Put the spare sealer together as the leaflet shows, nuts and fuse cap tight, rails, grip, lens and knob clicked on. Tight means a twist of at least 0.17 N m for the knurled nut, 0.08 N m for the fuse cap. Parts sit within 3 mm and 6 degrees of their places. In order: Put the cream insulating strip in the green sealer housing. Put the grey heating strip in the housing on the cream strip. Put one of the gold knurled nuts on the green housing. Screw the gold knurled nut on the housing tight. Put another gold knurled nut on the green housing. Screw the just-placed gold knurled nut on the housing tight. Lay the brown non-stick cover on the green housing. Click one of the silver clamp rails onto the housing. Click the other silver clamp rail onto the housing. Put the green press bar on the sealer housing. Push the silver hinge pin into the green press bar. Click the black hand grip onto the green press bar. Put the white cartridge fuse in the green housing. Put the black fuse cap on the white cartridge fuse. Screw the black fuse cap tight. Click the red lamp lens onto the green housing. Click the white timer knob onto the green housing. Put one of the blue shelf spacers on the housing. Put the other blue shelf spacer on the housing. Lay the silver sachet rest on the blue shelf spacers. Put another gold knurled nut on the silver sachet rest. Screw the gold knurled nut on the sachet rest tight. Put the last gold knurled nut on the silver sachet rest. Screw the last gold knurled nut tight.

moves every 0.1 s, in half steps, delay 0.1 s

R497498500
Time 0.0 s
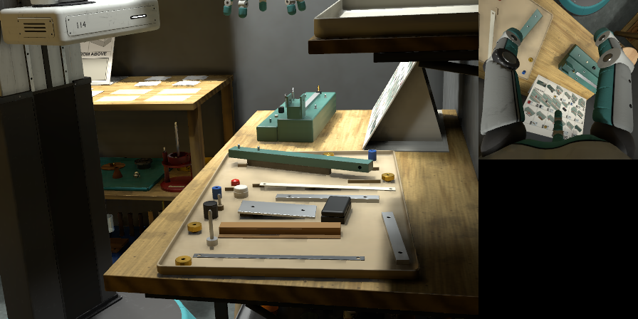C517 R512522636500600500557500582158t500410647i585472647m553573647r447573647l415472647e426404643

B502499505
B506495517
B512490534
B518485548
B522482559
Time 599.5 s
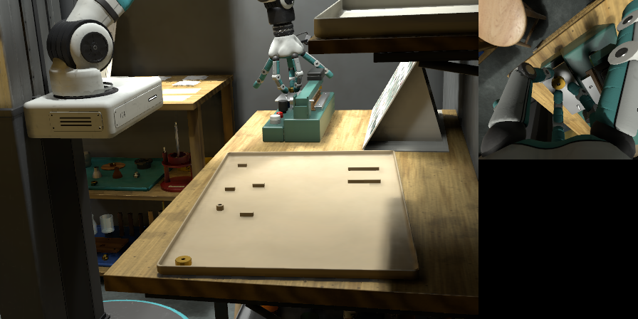C517 R532584727510599498480500402034t500475647i613463629m515520647r485520647l391465633e457477666

R499496498499494498500l496499496
R497494499494472496500l496498496
R497494499490446491500
R496494500487428490500l496498496
R495494498484420491500l496499496
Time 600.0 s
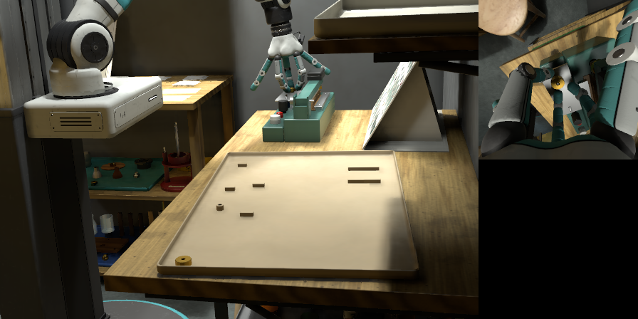C517 R532584727515599496508495400034t500475647i613464630m515520647r485520647l390464632e456476667

R497494499483420496500
R497496499483420500500
R499498498485424506500
R499500498489428511500
R501504497497440514500
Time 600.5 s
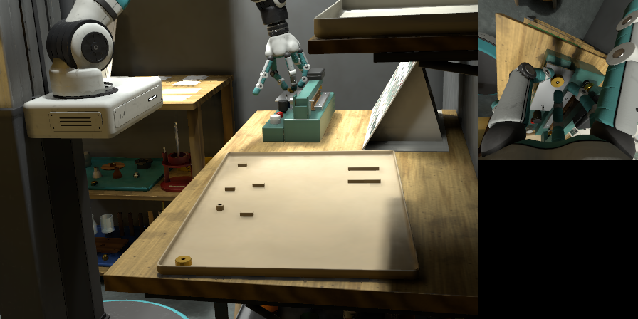C517 R532583727518598495574483434034t500475647i612464630m515520647r485520647l389464631e454475667

R501504497503452514500
R499502498504468509500
R499500496501484504500
R497498499
hold
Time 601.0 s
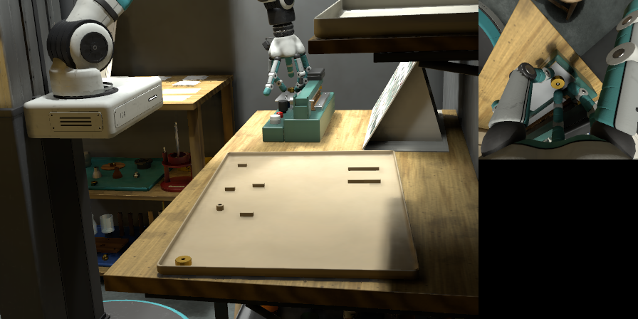C517 R532584727511599501592491462034t500476646i612464630m515520647r485520647l389464631e457476665

hold
Rt500503500m497497500r503497500l498499498
Rt500505500m496496500r504496500
Rr503495500
Rt500505500m497495500r503495500
Rt500503500m497495500r503495500
Rt500499500m497495500r504495500
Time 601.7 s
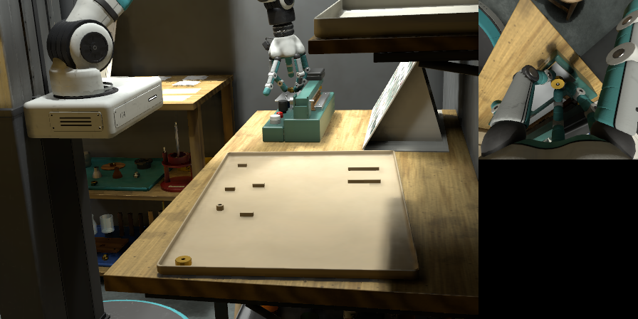C517 R532584727511599501592490462023t500480647i612464630m511516647r489515647l388464630e457476665

Rt500505498m497496498r503496498
Rt500514493i498501502m493490493r507490493l501501501
Rt500523487i495502505m489485488r511485488l504501504
Rt500524485i493502506m488483487r512483487l507502506
Ri493502506r512483487l507502506
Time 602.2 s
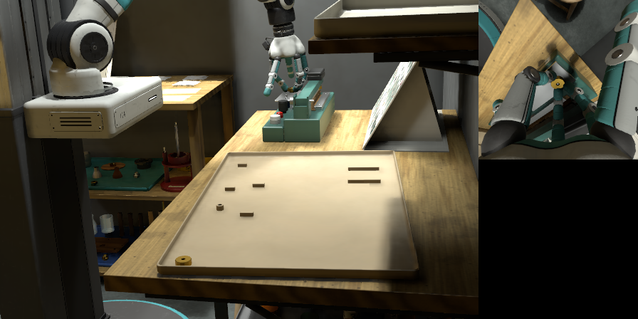C517 R532585727511599501592490462018t500482646i610465632m510514647r490514647l391465633e457476665

Ri494502505l507502505
Rt500522486i494502505r511483487l505502504
hold
Rt500520488i496501503m490484489r509485489l501500500
R497496499500504500500t500516491m493487492r507488492
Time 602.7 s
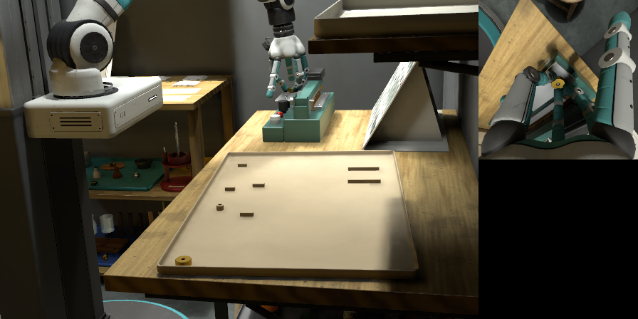C517 R532585727511599501592491462018t500482646i601467639m509514647r491514646l400468640e457476665

R497496499500514500500
R497496499500522500500r507487492l504501502
R497496499500526500500l506502504
R497496499500526500500
R497496499500526500500
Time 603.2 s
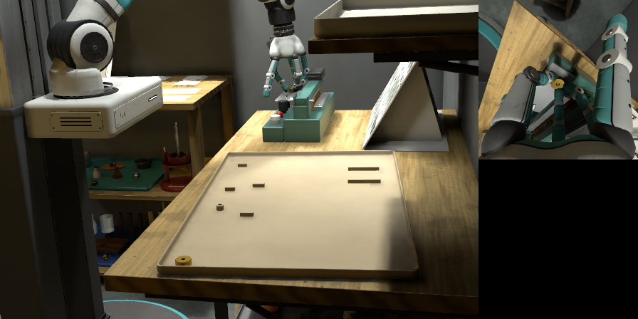C517 R532585727510599499584491447018t500482646i599468640m511513647r491515647l405469642e457477666

R497496499499520498500m491490492r505485492
Rt500515491m490490492l500500499
hold
R497496497t500517490m489489491r505482490l500500499
Rt500519488m487488489r506480488l503501501
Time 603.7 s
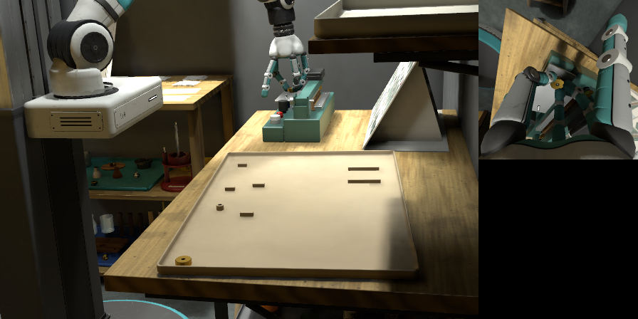C517 R532585727511599498578490438018t500483646i599468640m511512646r492515647l407469643e457477666

R497496497500506500500t500521486m486486488r507478487
R497496497500516500500
R497496497500518500500m486487489r506478487l502501501
hold
hold
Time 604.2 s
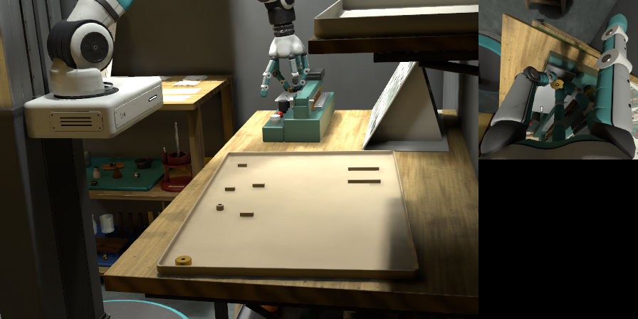C517 R532585727510599497572491431017t500483645i599468640m511511646r492516647l411471645e457477667

R497496497500512500500t501520487r505477486
R497496497500522500500
R497496497500516500500
Rt501520487m485489489r504475486
hold
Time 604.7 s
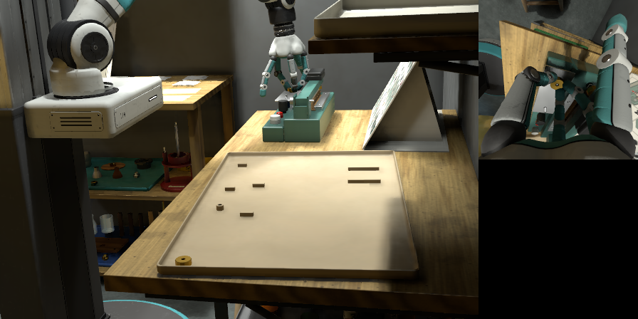C517 R532585727510599496565491424017t500483645i599468640m511511646r493516647l411471645e458478667

hold
R496496495500512500500
R496496495500520500500t501520487m485490489r503474485
R497496497500516500500
Rt501520487m485491490
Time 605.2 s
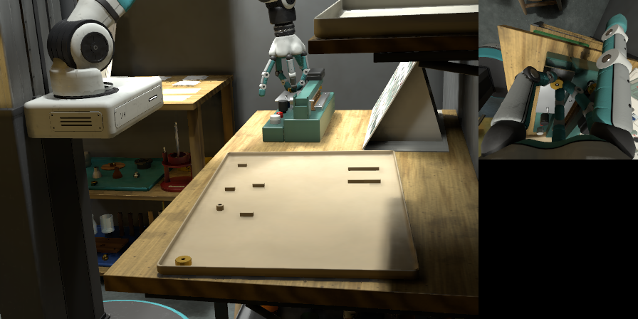C517 R532585727509599496558491419017t500483645i599468640m510511645r492516647l411471645e458478667

R494496496t501520487r503474485
Rt501521487
R494496496500504500500t501521487
R495496498500512500500t502521487r502473485
R495496498500520500500t502521487m486491491
Rt502521487r502473484
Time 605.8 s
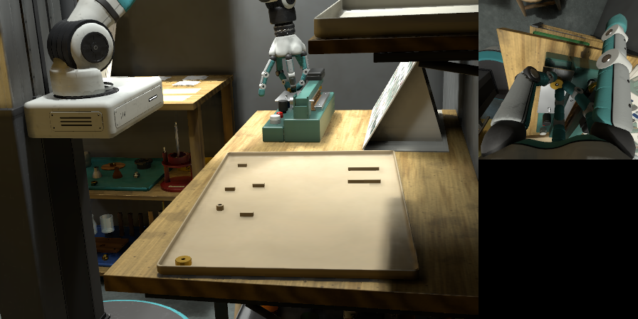C517 R532585727509599495553491415017t500483646i599468640m509511645r492515647l411471645e458478667

R494498496498506501500t502521486m486492491
Rt502521486
Rt502521487r502473484
R495496498500504500500t502521487r502472484
R495496498500512500500t502521487m487492492
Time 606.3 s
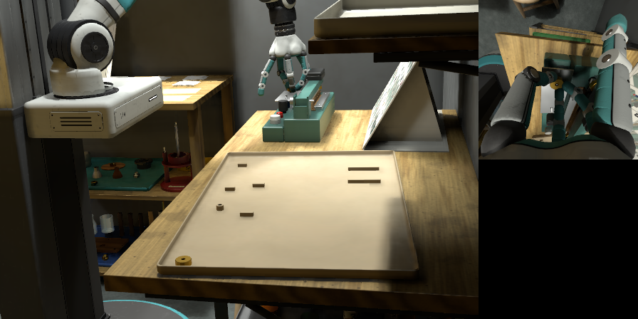C517 R532585727509599495549491413017t500483646i599468640m509512645r491515647l411471645e458479668

R495498498500520500500t502521487
R495498498500516500500t502521486
Rt502521486m488492492
Rt502521486
Rt502521486r502471483
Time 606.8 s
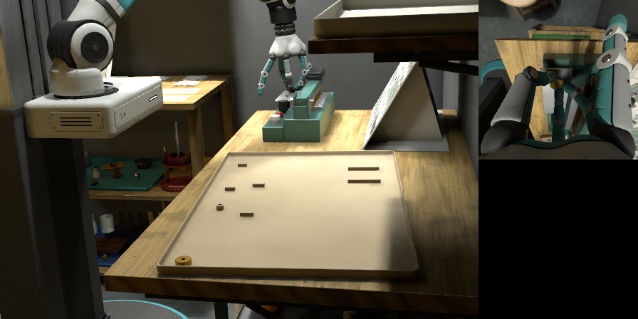C517 R532585727509599494541491409017t500483646i599468640m509512645r491515647l411471645e458479668

R495498498500504500500t502521487m488493493
R495498498500512500500t502521487
R495496498501520502500t502521487
R495498498501516502500t502521487
R495498498t502521487m487492492r507475484
Rt502519488m484489489r513491491
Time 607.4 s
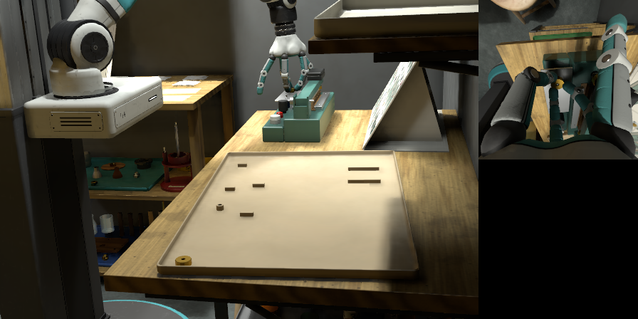C517 R532585727508599494532491406018t500484645i599468640m510513646r481502643l411471645e458479668

Rt501517489m482486487r513507501
Rt500501497m497499497r512508502
Rt500492499m504504500
hold
Rt500492498m503505499
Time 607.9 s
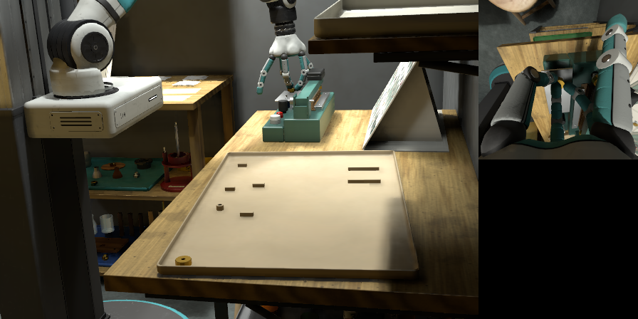C517 R532584727508599493531491405011t500482644i599468640m511516646r500498636l411471645e458479668

Rt500492499m504506500
Rt500496501m503506501
Rt500500502m505507503
Rm504506503
Rm502504503
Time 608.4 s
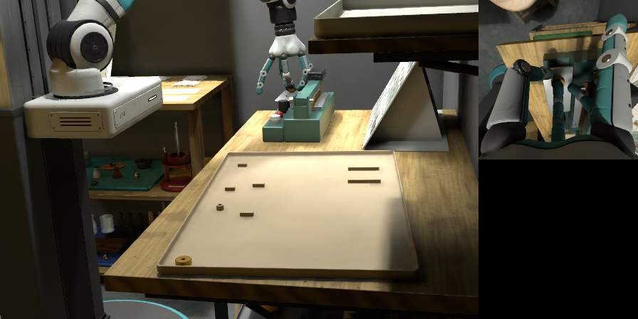C517 R532584727508599493531491405021t500475644i599468640m516524647r501498636l411471645e458479668

Rt500501500m500500501
Rm497495500
Rm494491497
Rm493489495
Rm496492496
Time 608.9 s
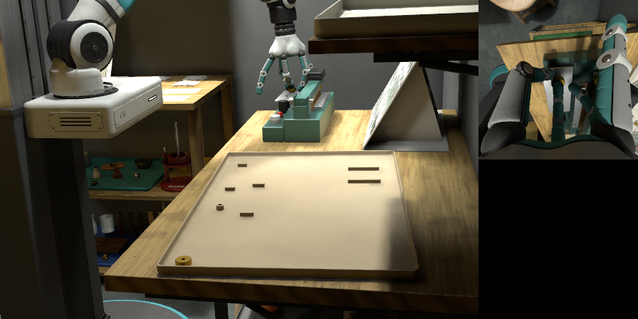C517 R532584727508599493531491405019t500476644i599468640m514522648r501498636l411471645e458479668

R499496498m500499498
R497484499m503504501
R497474499m504506502
R497478499t500499501
Rm502503501
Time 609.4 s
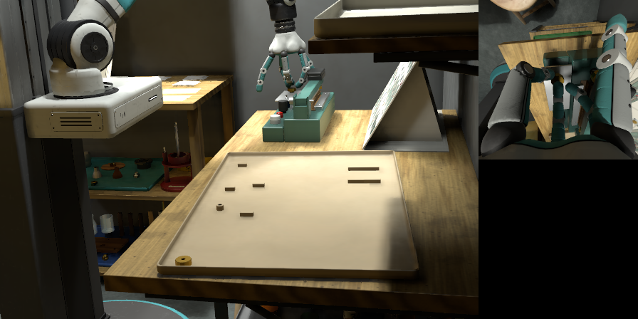C517 R532581727508599493531491405017t500476644i599468640m513519646r501498636l411471645e458478667

Rt500498502
Rm501501500
R497494499t500502501i510497492m499498500r489515508l481494488
R497478499r486520510
R497464499t500502500r486519509
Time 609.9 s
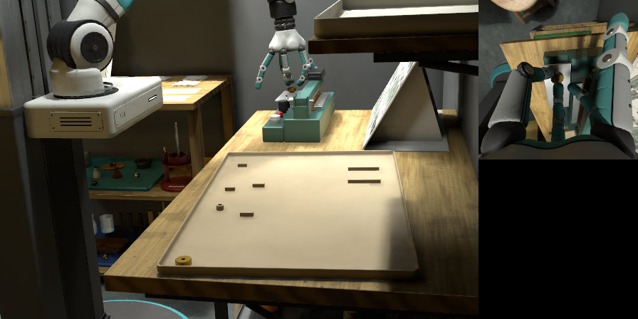C517 R532579727507599493531491405023t500476647i604466637m514520647r494508642l398467638e457478667

R497470499i506498495l490497493
Rl494498495
Ri504499497l495498496
Ri504499496
R499494496t500498500i503499497m501501500r499502500
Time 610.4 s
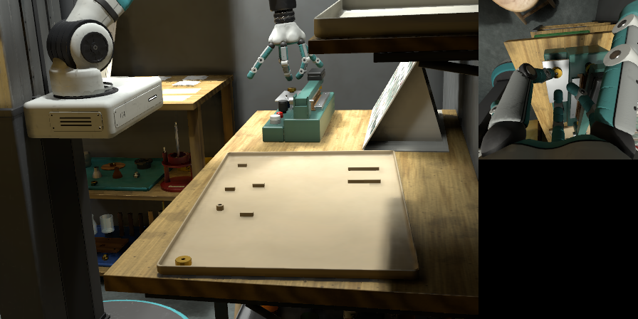C517 R532576727508599493531491405031t500477647i610464632m514519646r486519646l388463630e457477666

R497468493t500497500i504499496m502502500
R495444481498498501500r499502500
R485444444498490501500t500499500m501501500
R475460402499482503500
R470482379500480504500
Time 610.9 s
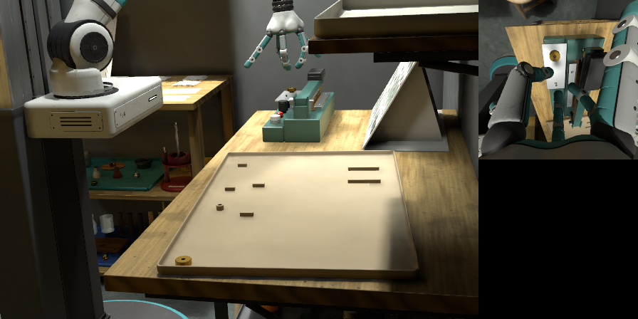C517 R530567718507599493536491407036t500474647i611464631m515521646r485521647l387463629e453471662

R469502370500478504500
R468510369499478503500
R468510369499478503500
R468510369498478505500
R468510369498478505500
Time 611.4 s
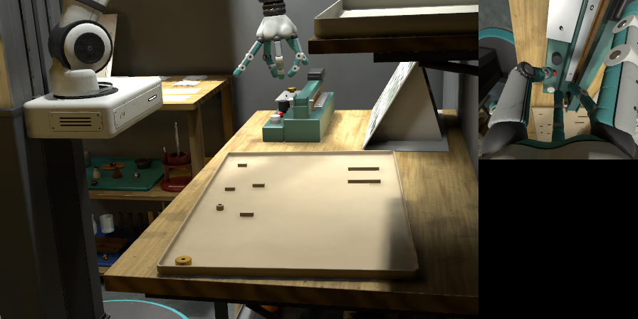C517 R521568679505600494557492418036t500474647i611464631m515521646r485521647l387463629e440455640

R468510369500478504500
R468510367499476503500
R468510367497476503500
R468510369497478503500
R470510368499478503500
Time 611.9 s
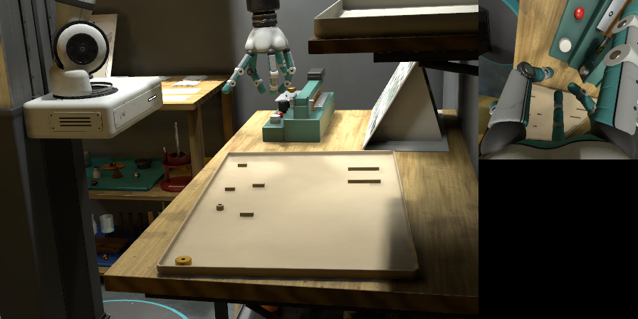C517 R512571643503600495574494433036t500474647i611464631m515521646r485521647l387463629e429449627

R470510368500478504500
R470510368498478505500
R470510368497478503500
R470510366499478503500
R470510366499476503500
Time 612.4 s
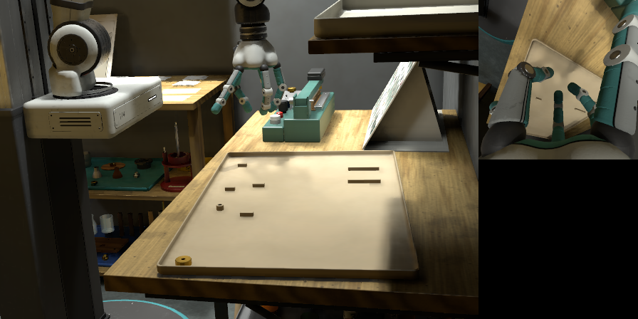C517 R503575608501600497586497450036t500474647i611464631m515521646r485521647l387463629e424448619

R470512366497476503500
R470512368497478503500
R470510368500478504500
R471510365500478504500
R471512365497478503500
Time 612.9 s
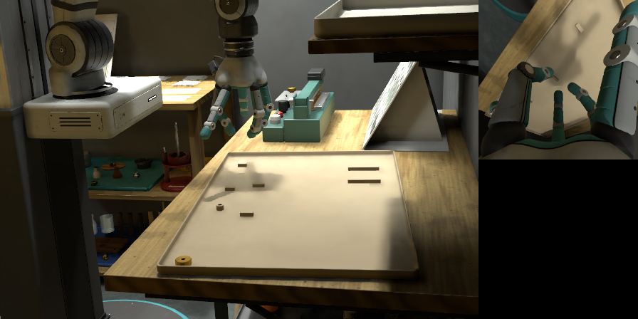C517 R495578575499600498595500468036t500474647i611464631m515521646r485521647l387463629e426449613

R470512366497478503500
R470510366499476503500
R471510365499476503500
R471512365499478503500
R471512365500478504500
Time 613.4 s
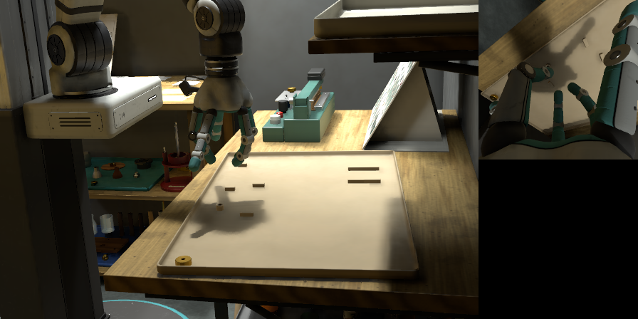C517 R485581536497600498600502492036t500474647i611464631m515521646r485521647l387463629e433455595

R471510365500478504500
R470510366499478503500
R470512366499476503500
R470512368499476503500
R471514370499478503500
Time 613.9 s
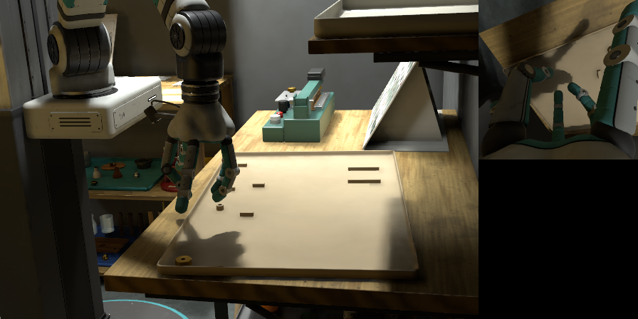C517 R477585500495600499599505514036t500474647i611464631m515521646r485521647l387463629e436466574

R474518377499480503500
R482528410499486503500
R490534446499492503500
R495522476498496501500
hold
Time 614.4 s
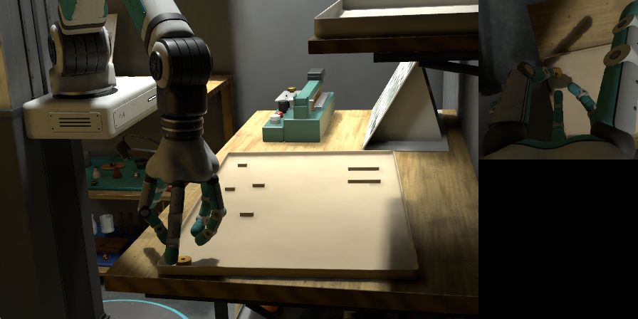C517 R472592479493600499596507526036t500474647i611464631m515521646r485521647l387463629e437479560

hold
hold
hold
hold
R500498504
hold
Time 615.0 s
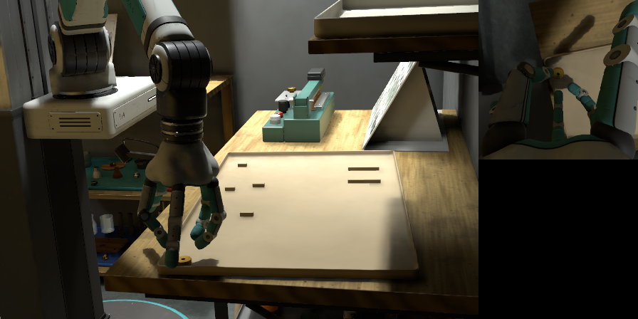C517 R472592479493600498596507526036t500474647i611464631m515521646r485521647l387463629e437479560

hold
hold
R501512502500504500500
R503526501500510500500
R501528502
R498522501
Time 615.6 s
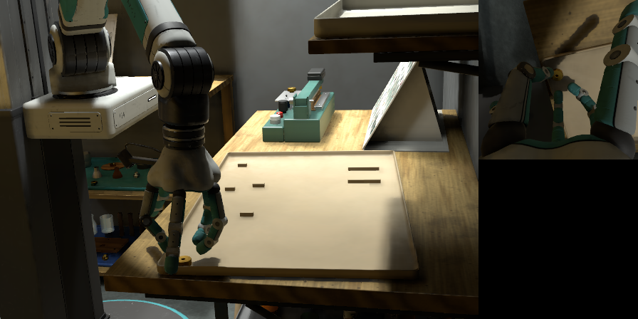C517 R473596479493600499597507521036t500474647i611464631m515521646r485521647l387463629e439481558

R496518501
R498516501
R499508503
R499502503
hold
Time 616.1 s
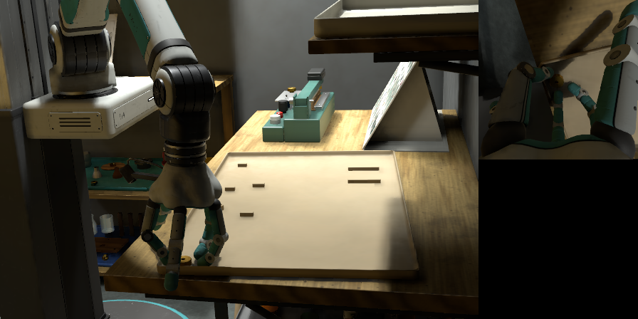C517 R472600479493600499597507521036t500474647i611464631m515521646r485521646l387463629e439483557

hold
Rt500503500i502499498m498498500r501498500
Rt500505500m498497500r502496500
Rt500505500m498497500
Rt500505500m498497500r502497500
Rt500505500m498497500r503497500
Rt500505500m498497501r503497501
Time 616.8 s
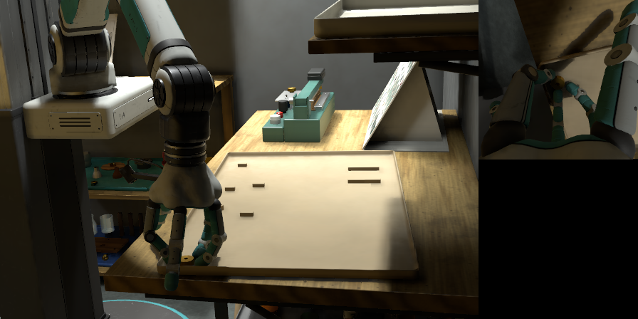C517 R472600479493600499597507521026t500480647i611464631m513517646r487517646l387463629e439483557

Rt500505500m498497501r502497501
Rt500502499m500500499r500500499
Rt500510494i500500499m495494495r504494495l502501502
Rt500518489i497501502m491488491r509487491l505502504
Rt500523485i494502505m488483488r512483488l507503506
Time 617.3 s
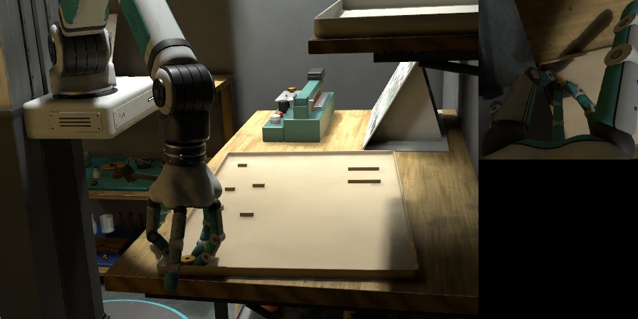C517 R472600479493600499597507521021t500483646i610464632m511516646r489515646l388463630e439483557

Rt500521486i494502505m489484489l506502505
Ri496501503r511485490l506502505
Rt500515491i497501502m493487493r507491495l506502505
Rt500514492r506492495l506502504
Rl506502504
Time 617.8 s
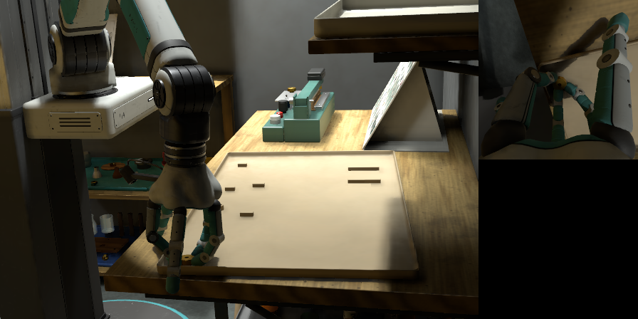C517 R472601479493600499597507521018t500484646i599468641m510516646r490513645l397467638e439483557

Rl506502504
R499490503l507502504
R501478502
R501464502
R501454502i503499498l504501502
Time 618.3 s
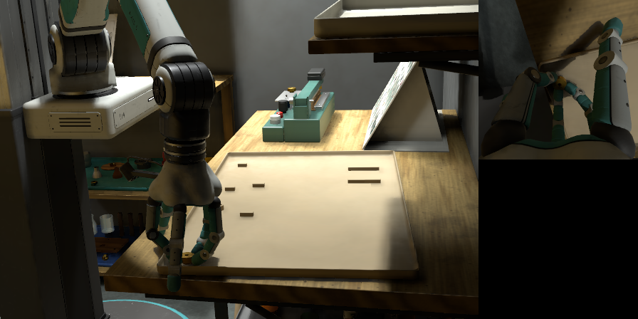C517 R472598479493600499597507521019t500484646i597469642m511516646r490514645l406470643e438481558

R501460502
R501480502
R501494502500502500500
Rm493486492l502501501
hold
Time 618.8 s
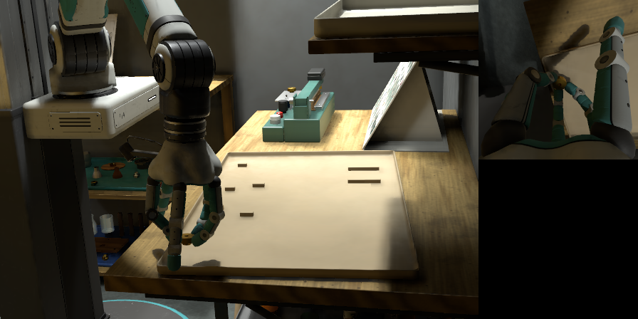C517 R473592479493600499598507521019t500484646i598468642m511516646r491514645l409470645e438479560

R501496519
R507492547
R516488580500502500500
R523484609500504500500
R528484627500504500500
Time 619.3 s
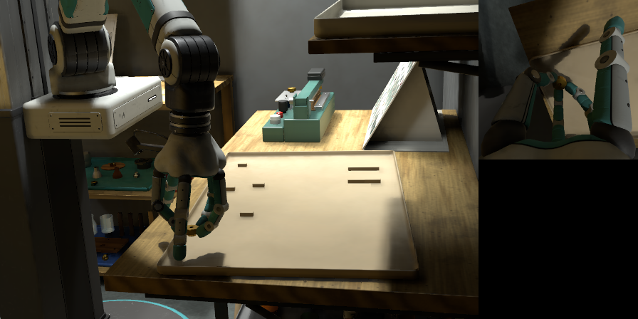C517 R476590491493600499598507519019t500484646i598468642m511516646r491514645l411471645e438471569

R528484633499504498500t500516490m491484490r507490493
R528484633501504497500t500518488m490483488r508489492
R527482631502504499500t500520487m489481487r509487491
R527484631502504499500
R528484633502504499500
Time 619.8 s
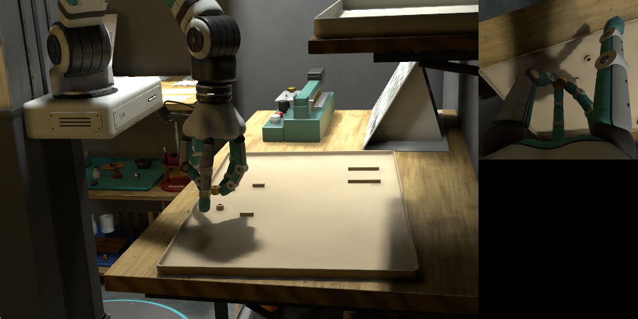C517 R484586527494600498599506516018t500484646i598468642m511515646r491513645l411471645e436458590

R528484633502504499500
R527484631502504499500
R529484630502504499500
R529484630502504499500
R529484630502504499500
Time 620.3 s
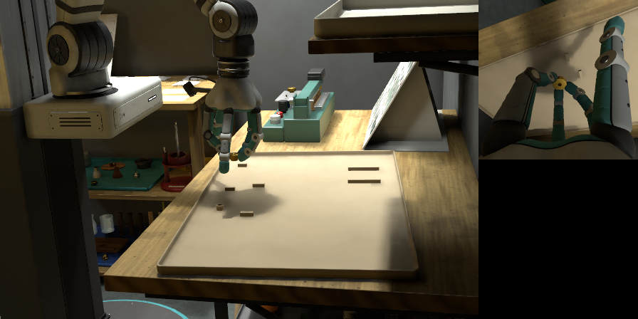C517 R492583559494600497599506512018t500484646i598468641m511515646r491513645l411471645e433452604

R527484631504504499500
R528484633504504499500
R530484632502504499500
R529484630502504499500
R529484630504506499500
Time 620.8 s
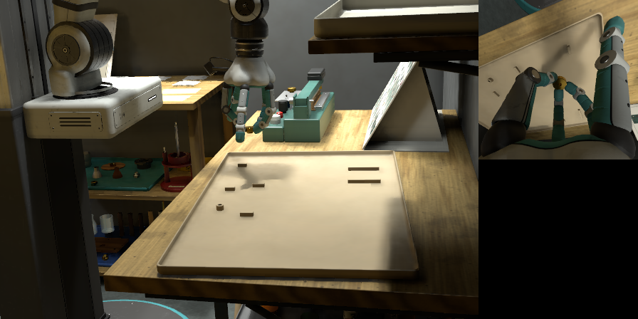C517 R500579595495600497599505509018t500484646i598468641m511515646r491513645l411471645e429449616

R531484630
R531484630502504499500t501520487m489481487r508488492
R530484632501504497500
R530484632504504499500
R529482630504504499500
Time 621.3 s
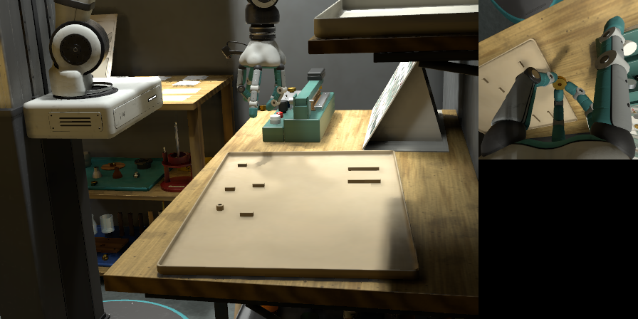C517 R509575631496600497600504504018t500484646i598468641m511515646r491513645l411471645e431450624

R529484630502504499500
R530484632502504499500
R532484631504504499500
R532482631504504499500t501520487m489480486r507488493
R530482632502504499500t501520487
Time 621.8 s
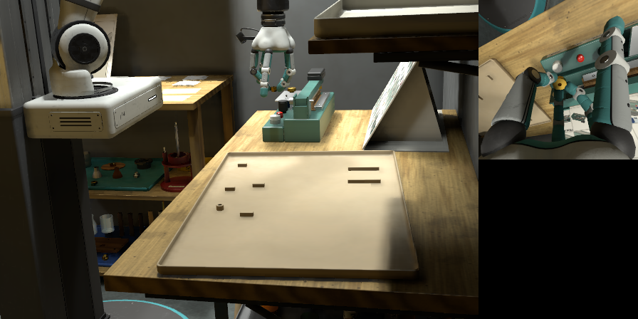C517 R518571670497600498600503500018t500484646i598468641m511515646r491513645l411471645e442455638

R529486630502504499500t501520487
R528490627502504499500t501520487
R521510605502504499500t501520487
R513544568t501520487
R508558531t501520487
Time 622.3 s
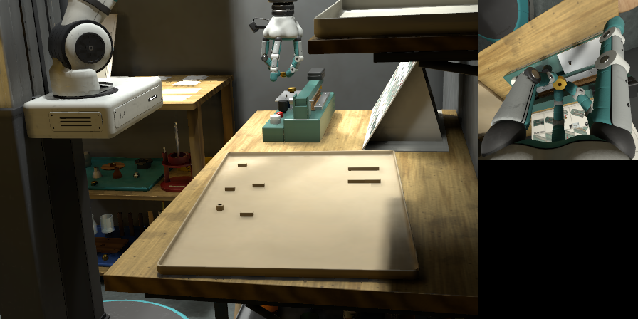C517 R525570701497600498600503497018t500484646i598468641m512515646r491513645l411471645e451463650

R501546508t502520487m488480486
R497524499t502520487
Rt502518489m489482487r506490494
Rt502514492m492485490r503494496l501500500
R499498498t502514492
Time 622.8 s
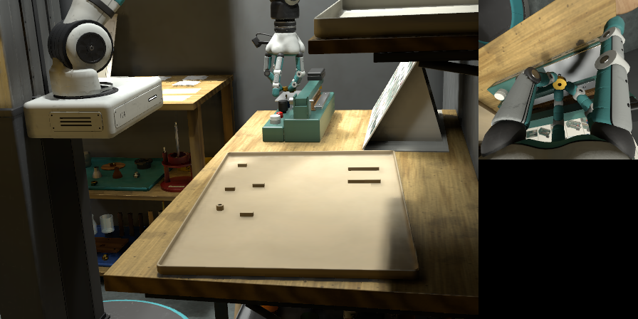C517 R526580705497600499600503496018t500484646i598468641m511515646r491513645l411471645e455468654

Rt502514492
R499502498502500499500t502514492
R499508496t502514492l499500500
R499514496503500501500t502514492r503494497
R497516499t502514492
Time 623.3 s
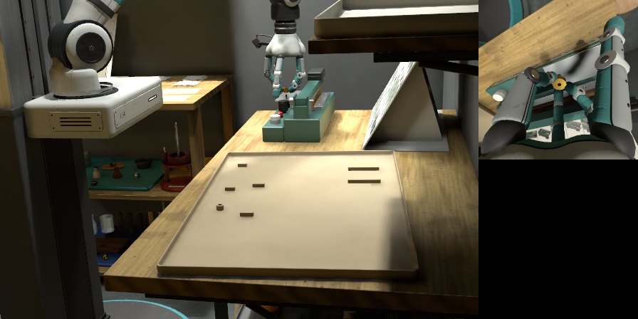C517 R526582705497600500600503496018t500484646i598468641m511515645r491514645l411471645e456468654

R497512499t502515491
Rt502515492
Rt502516491m491483489r504493496
Rt502515491
Rt502514491m492484490r504494496
Rt501507496i501500499m496492495r502497498
Rt500500501i501500500m500499500r501500500
Rt500499500m500501500r500501500
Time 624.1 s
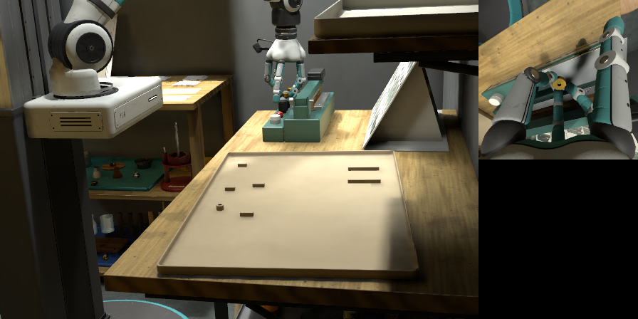C517 R526584705496600500600504496020t500483646i597469642m511516646r490514645l411471645e456469655

Rr499501500
Rt500500499m500500499
Rt500499499i499500501m501500499r499501499
Rt500498500m502501500r499501500
Rt500498500i499500501m502501500
Rt500499500i501500500m501501500
